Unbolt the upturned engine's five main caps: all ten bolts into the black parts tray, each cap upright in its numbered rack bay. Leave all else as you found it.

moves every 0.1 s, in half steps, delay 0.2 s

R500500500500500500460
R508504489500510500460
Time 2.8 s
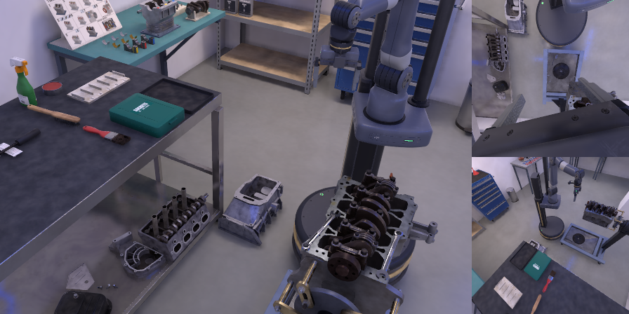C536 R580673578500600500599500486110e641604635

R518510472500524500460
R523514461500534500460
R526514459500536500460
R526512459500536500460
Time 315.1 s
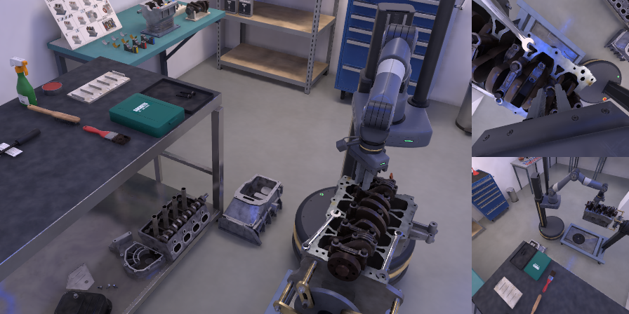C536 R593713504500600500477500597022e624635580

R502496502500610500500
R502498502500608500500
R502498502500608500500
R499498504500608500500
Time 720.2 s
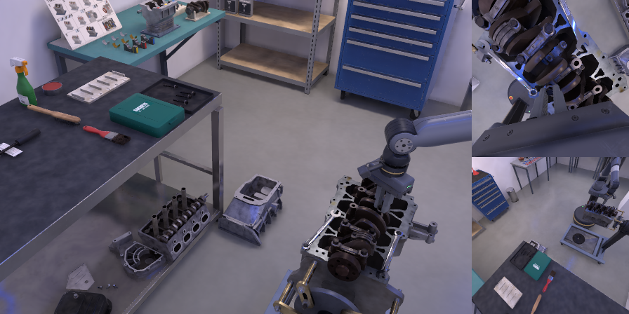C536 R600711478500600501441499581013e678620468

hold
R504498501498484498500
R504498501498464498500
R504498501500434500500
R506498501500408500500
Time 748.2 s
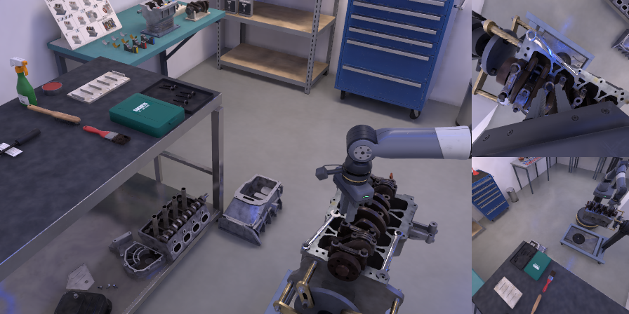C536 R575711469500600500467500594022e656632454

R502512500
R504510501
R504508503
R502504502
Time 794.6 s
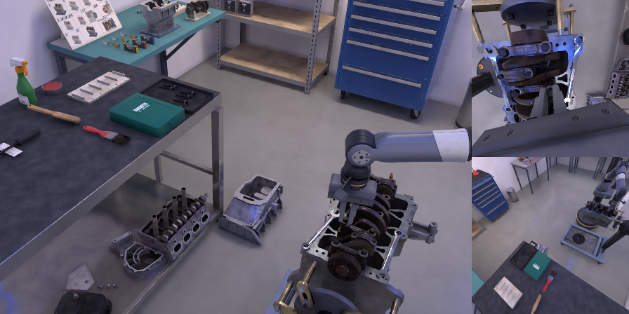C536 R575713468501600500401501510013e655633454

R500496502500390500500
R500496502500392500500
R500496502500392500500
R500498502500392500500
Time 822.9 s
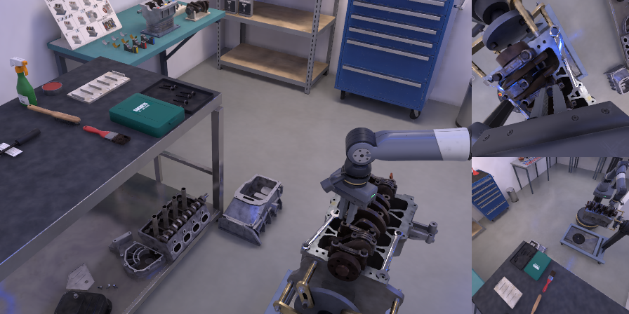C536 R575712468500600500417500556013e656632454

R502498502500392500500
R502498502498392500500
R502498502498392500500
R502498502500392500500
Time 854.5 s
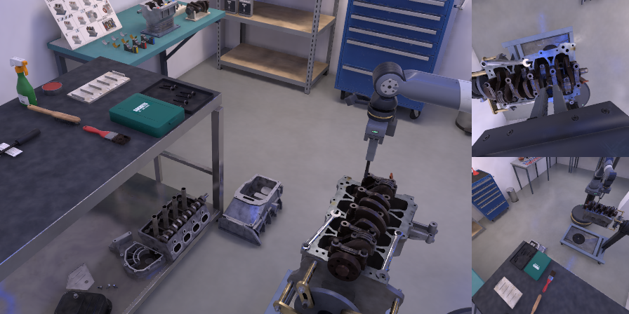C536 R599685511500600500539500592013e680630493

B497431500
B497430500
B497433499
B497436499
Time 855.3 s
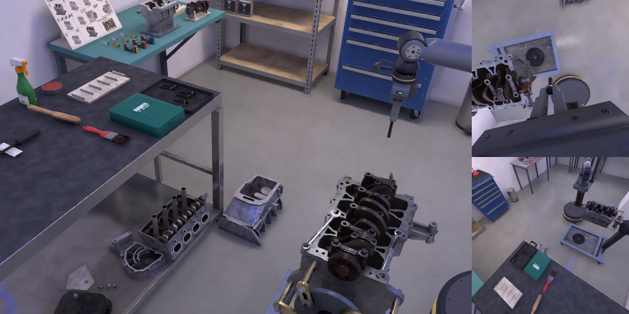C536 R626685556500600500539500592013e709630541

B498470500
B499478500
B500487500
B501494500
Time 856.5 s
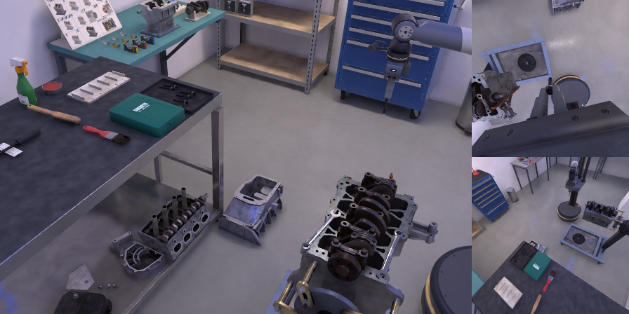C536 R626685597500600500539499592013e710630579

B545454499
B542457499
B539461500
B534466500
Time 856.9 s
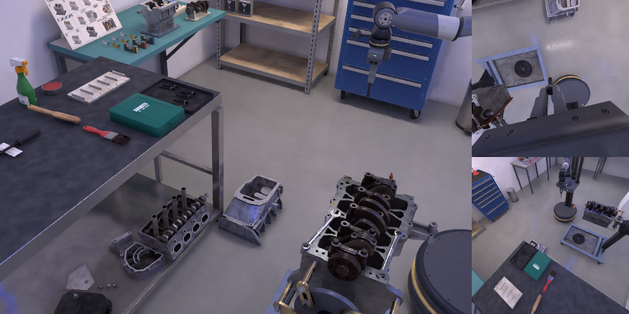C536 R619686621500600500539500592013e702630605

B528472500
B519480499
B510489499
B505496500
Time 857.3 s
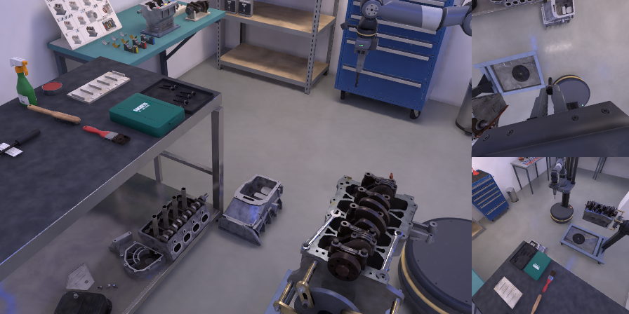C536 R614685639500600500539500592013e697630622

B506500500
B513500500
B521500500
B529500501
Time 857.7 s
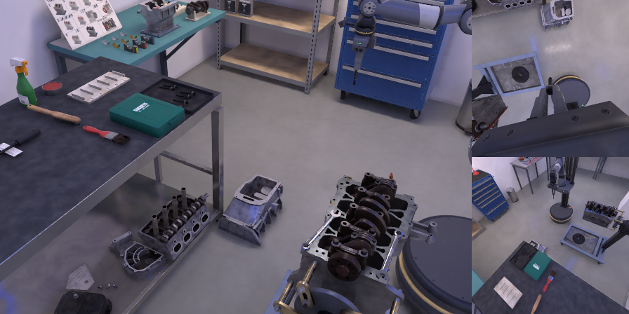C536 R612685640500600500539499592013e695630625

B536500500
B542500500
B547500500
B553500500
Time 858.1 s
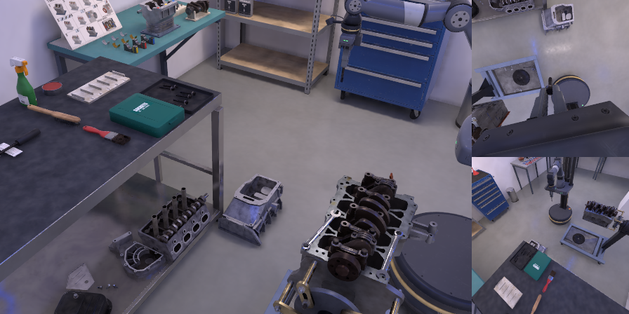C536 R599685647500600500539500592013e681630632

B558500500
B563500501
B566500501
B569500500
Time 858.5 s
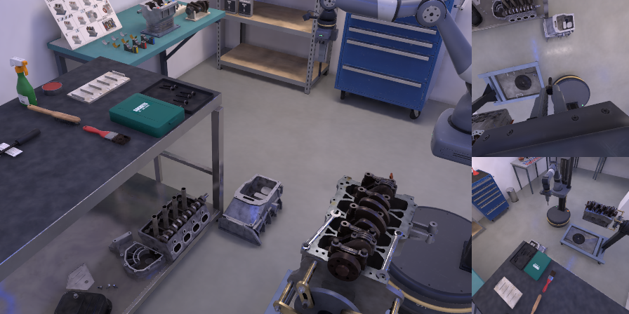C536 R577685659500600500539500592013e660630643

B571500500
B573500500
B572500500
B572500500
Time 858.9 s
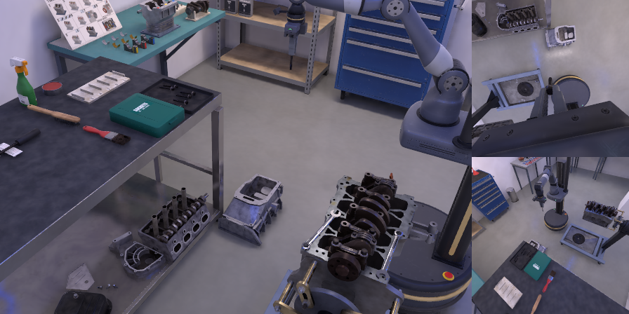C536 R550686673501600500539500592013e633630658

B570500500
B569500500
B566500500
B562500500
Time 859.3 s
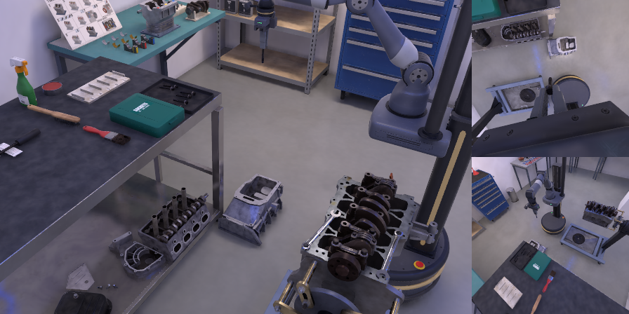C536 R523685688500600500539500592013e606630672

B559500501
B553500501
B547500500
B541500500
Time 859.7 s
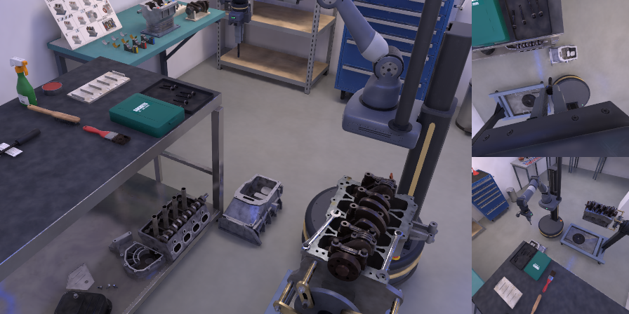C536 R500686700501600500539500592013e584630684

B535500500
B527500500
B521500500
B513500500
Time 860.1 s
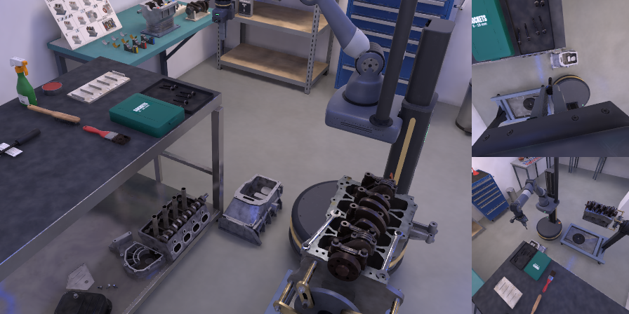C536 R486685707500600500539500592013e570630692

hold
hold
hold
hold
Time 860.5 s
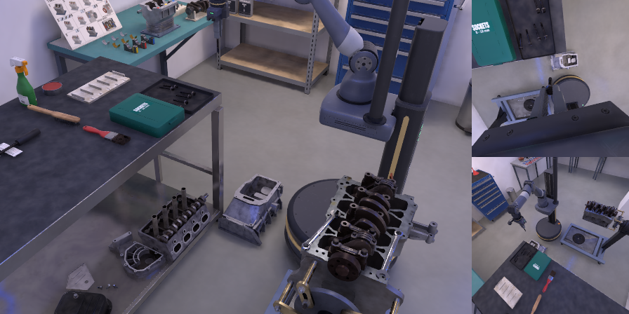C536 R484685708500600500539500592013e567630693

hold
hold
hold
R483510508501500508500
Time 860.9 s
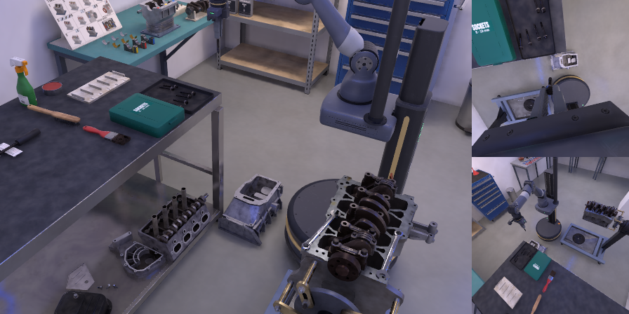C536 R484685708500600500539500592013e567630693

R461524517502502516500
R438538524505502523500
R420546528506502531500
R411550531507502535500
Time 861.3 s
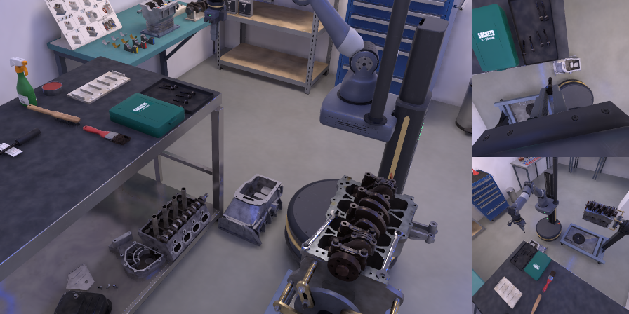C536 R476690711491600502540502592013e565633694

R409550530507502537500
R409552532507502539500
R410552537509504540500
R414552539509504540500
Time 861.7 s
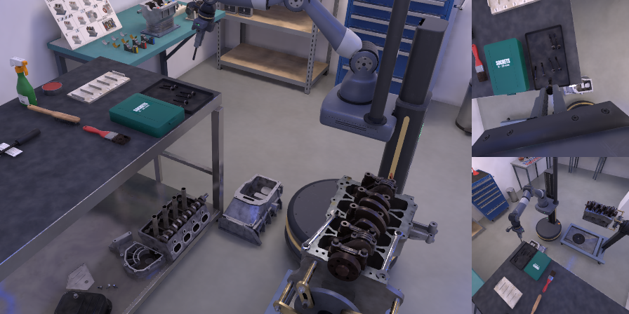C536 R456702718466594507540508591013e559640697

R416552537509502540500
R420560538509502538500
R427568535507502537500
R439576532507502535500
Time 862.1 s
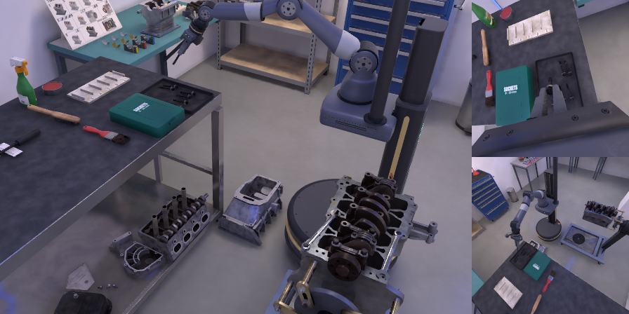C536 R437715726442580514539513591013e553651699

R452582528508502529500
R463592523505502523500
R476592517504502519500
R486578512
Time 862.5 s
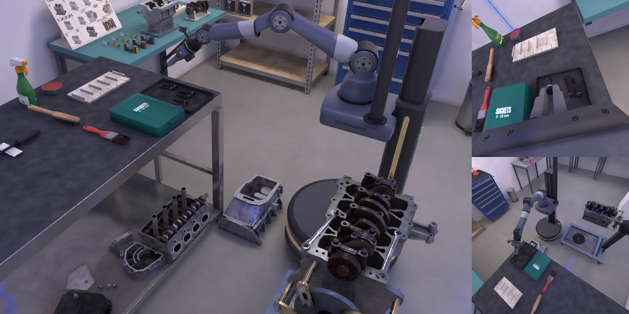C536 R426732731427566518537517591013e547666702

R495558505501500506500
R502544502
R504538501
R504528501
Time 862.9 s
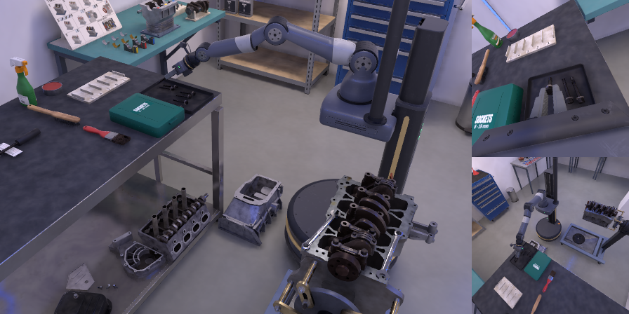C536 R424747733423561519537518591013e544677703

R504520501
R504508501
hold
hold
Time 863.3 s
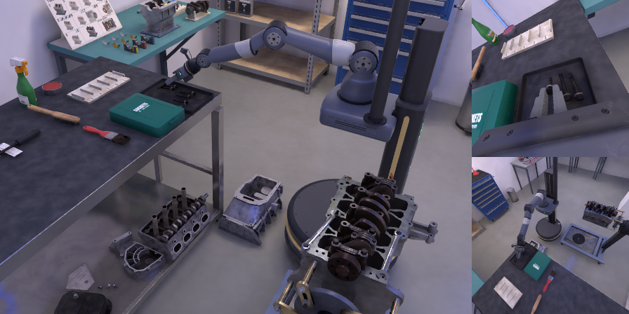C536 R424752733423561519537518591013e543680704

hold
R502498500500500500514
R502498500500500500511
hold
hold
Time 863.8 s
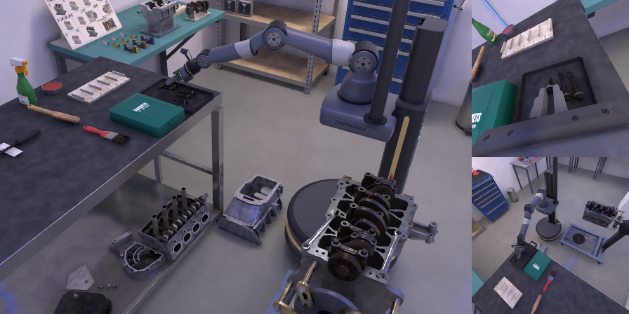C536 R424752733423562519537518591024e543680704

hold
hold
hold
hold
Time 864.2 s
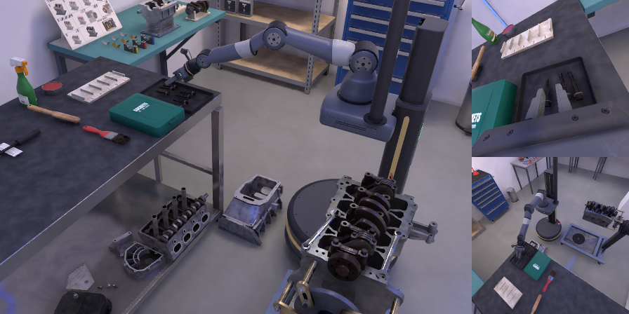C536 R424752733423562519537518591024e543680703

hold
hold
hold
hold
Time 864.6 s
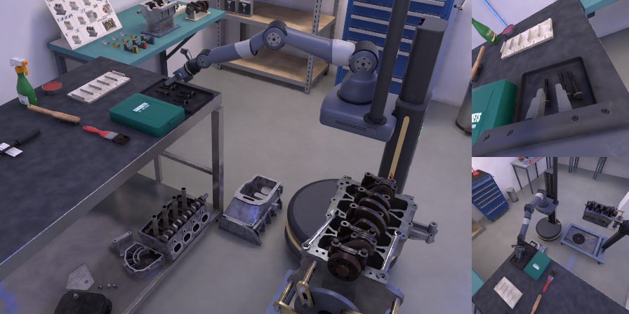C536 R424752733423562519537518591024e543680704

hold
R502474500498502500500
R502446500494504499500
R507416495482514502500
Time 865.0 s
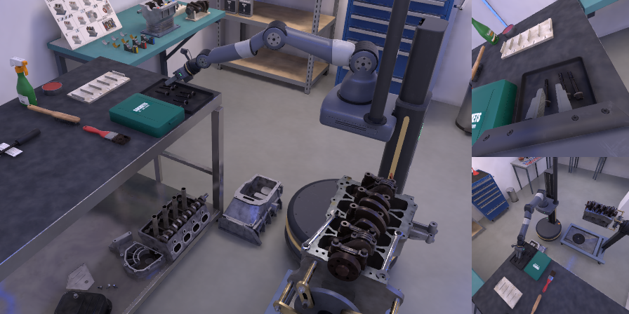C536 R424751733424562519537518591024e544679703

R513400490467526502496
R524398485452540500500
R535408482437552500500
R539426479432560499500
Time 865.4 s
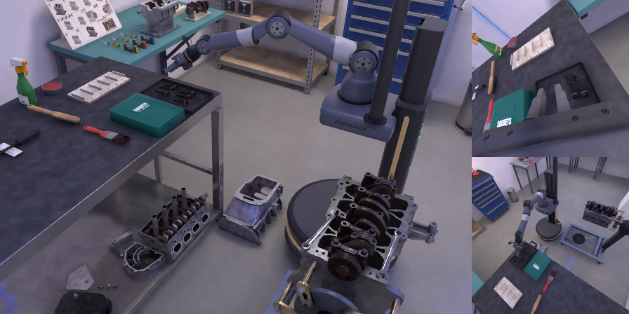C536 R426731731427566518553538576020e547664702

R541440479430566499500
R545454480434566497500
R547462480436568496500
R549466478438570496500
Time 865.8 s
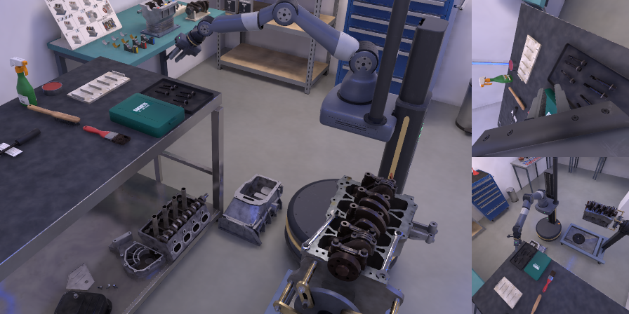C536 R435718726435575515576563517020e553651700

R549470478440574496500
R551474479442576494500
R552478477444576495500
R554478477446578493500
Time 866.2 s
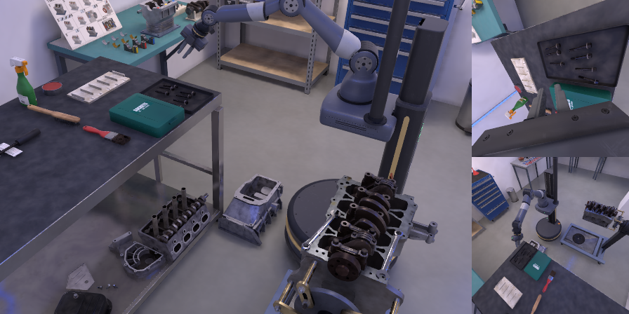C536 R445712722445583512569553450020e558642697

R554480477450580493500
R553482481455582492500
R553482481455582492500
R555484481457584490500
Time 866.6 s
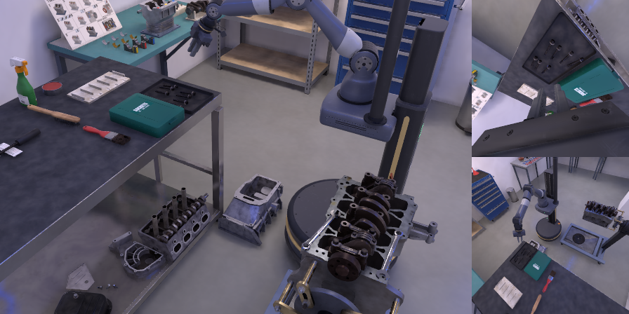C536 R456708717456589510525522406020e563635695

R557486479461586489500
R555486481465586489500
R559486482465588489500
R559486482469588490500
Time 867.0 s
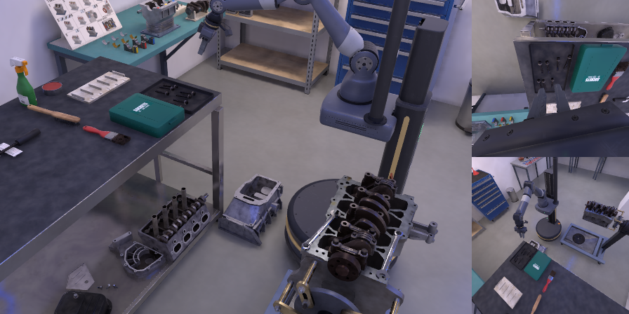C536 R468705712468594507463494407020e568630693

R561486482471590488500
R559486482476588487500
R561484482478592487500
R559484482482590485500
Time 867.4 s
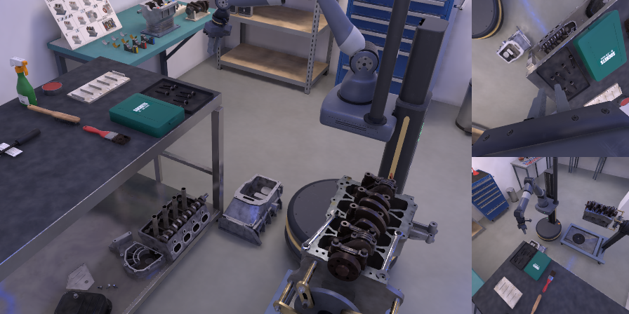C536 R480702708480598504413484453020e573624692

R561486482484592484500
R561488482488592484500
R559488482490592485500
R546488486494574487500
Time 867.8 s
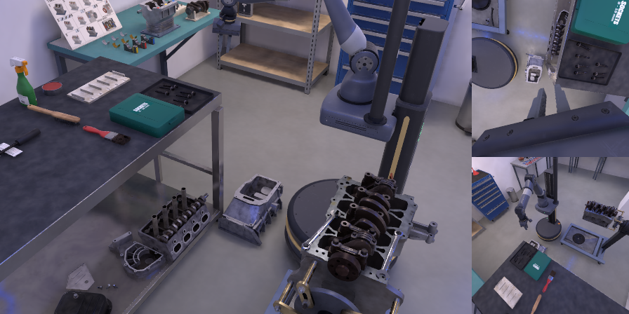C536 R493699704493600502402493521020e578620690

R534492490497552492500
R521496495499528496500
hold
hold
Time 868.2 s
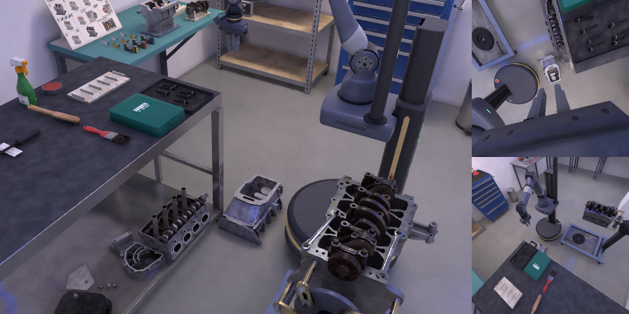C536 R500698702500600500419500558020e581618689

hold
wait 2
B496500500
B490500500
B482500500
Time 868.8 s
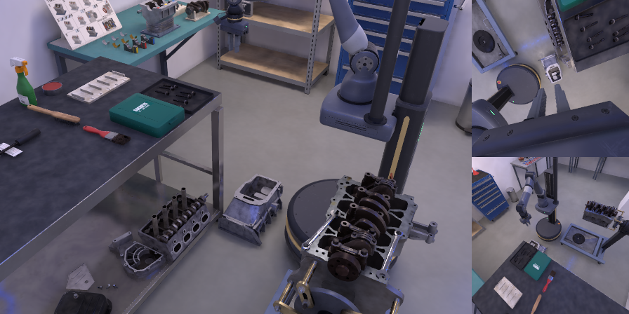C536 R500698702500600500419500558020e582618689

B474501501
B467501501
B461501501
B455501501
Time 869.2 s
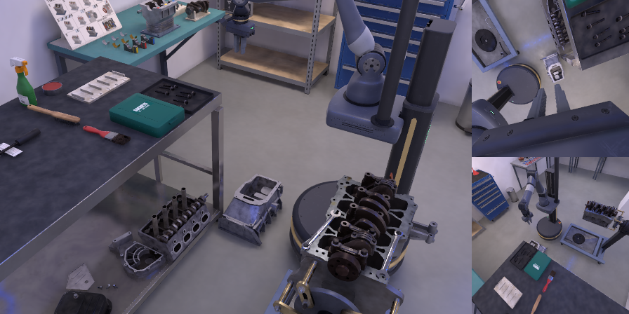C536 R510698696500600500419500558020e591618684

B449501501
B443501502
B439501502
B435502501
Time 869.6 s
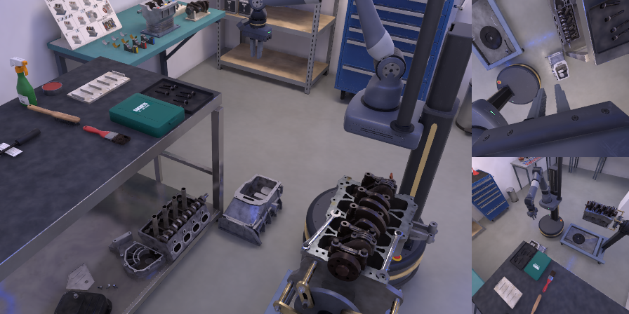C536 R528698685500600500419500558020e610618673

B433502501
B430501502
B429501502
B429502502
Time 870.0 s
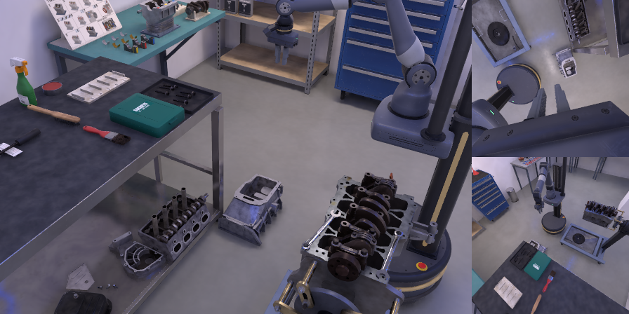C536 R554698670500600500418500558020e635618659

B429502502
R502498500 B429501502
B429501502
B433501502
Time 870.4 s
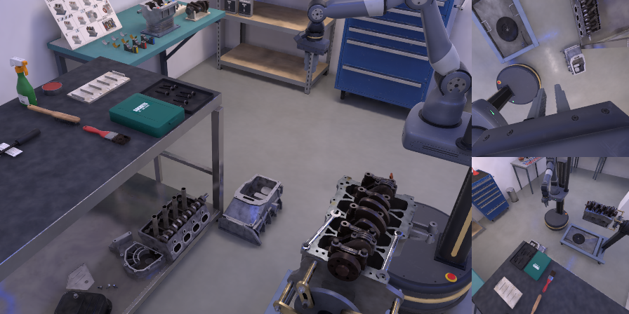C536 R581698654500600500418500557020e662618643

B436502501
B439502501
B444501501
B450501501
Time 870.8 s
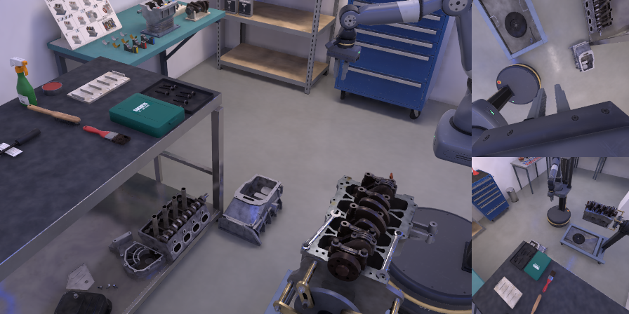C536 R605698640500600500418500557020e687618629

B456501501
B462501501
B468500501
B475500501
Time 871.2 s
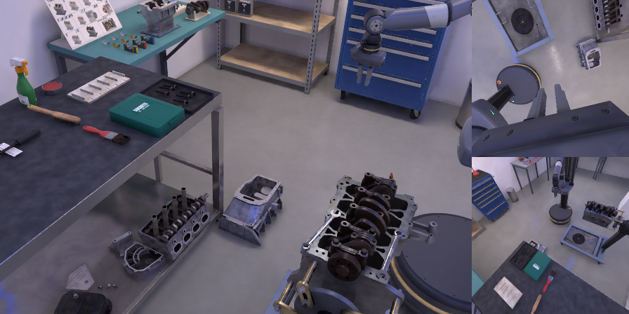C536 R623698630500600500417500556020e704618620

B483501501
B491501500
B496502500
B493507500
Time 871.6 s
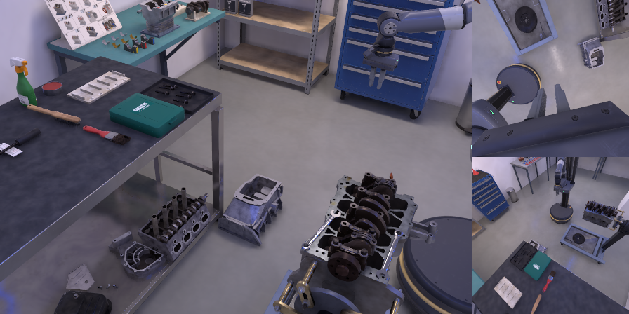C536 R630698626500600500417500556020e711618616

B485515500
B476524500
B469531500
B463538499
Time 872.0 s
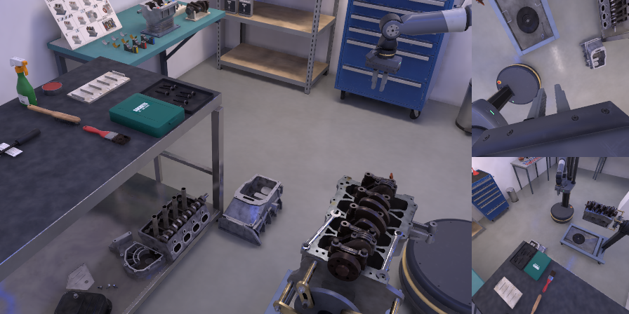C536 R632698619500600500417500556020e714618608

B459542499
B456545500
B455546500
B455546499
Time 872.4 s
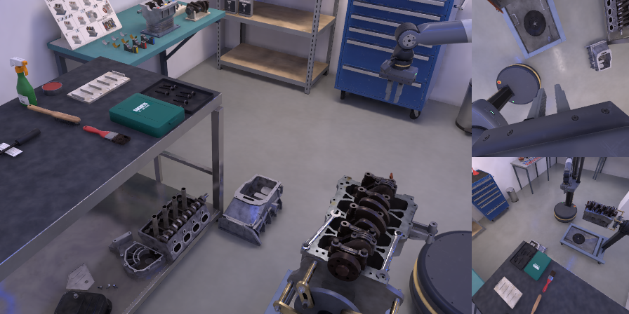C536 R640698595500600500417500556020e721618585

B458543499
B462538500
B467533500
B474527500
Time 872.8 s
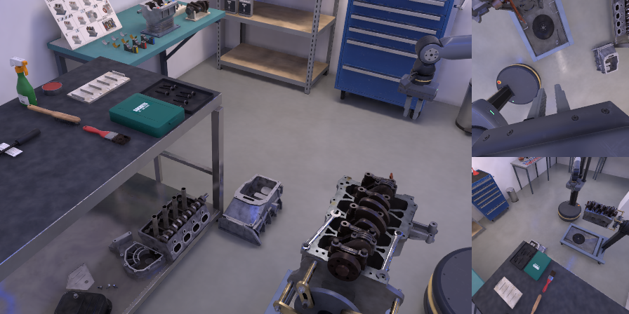C536 R648698570500600500418500557020e729618560

B482519500
B490510500
B497505500
B500508500
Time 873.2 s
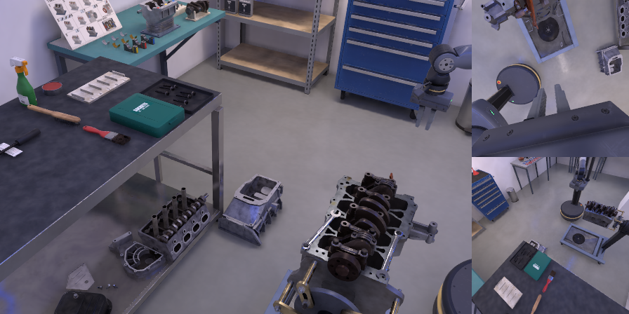C536 R651698558500600500418500557020e733618548

B501517500
B501527500
B501535500
B501542500
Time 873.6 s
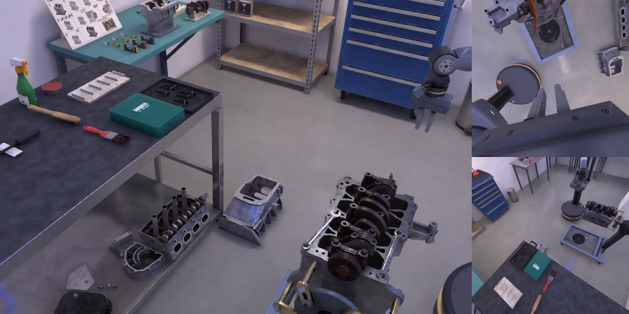C536 R647698551500600500418500557020e729618542

B501549500
B502555500
B502561500
B502565500
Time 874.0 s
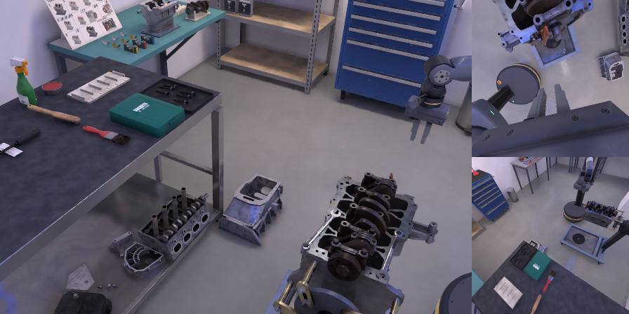C536 R638698535500600500418500557020e720618524

B502568500
B502570501
B502570501
B502570500
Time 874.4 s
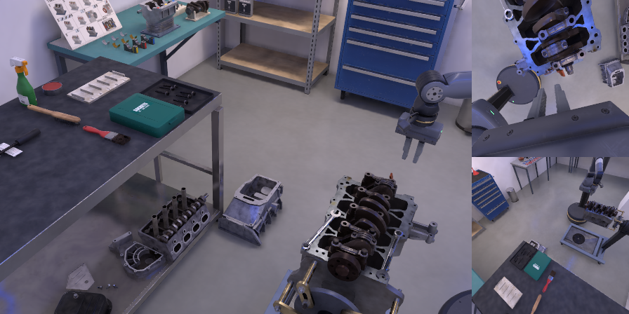C536 R624698509500600500417500556020e706618498

B502568500
B502565500
B502561500
B502555500
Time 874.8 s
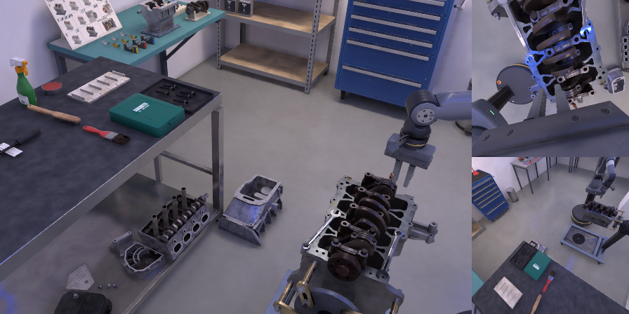C536 R610698483500600500417500556020e692618473

B502548500
B501541500
B501533500
R504498503500500500500 B501525500
